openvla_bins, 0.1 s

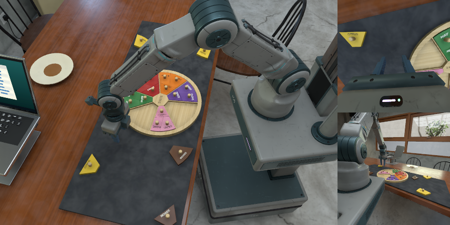R -174 72 989, -3 55 83, 32 -78 53, 46. Base. Camera 1661, -1 -57 -82

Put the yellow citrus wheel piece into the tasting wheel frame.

113 141 121 126 140 143 106 128 128 128
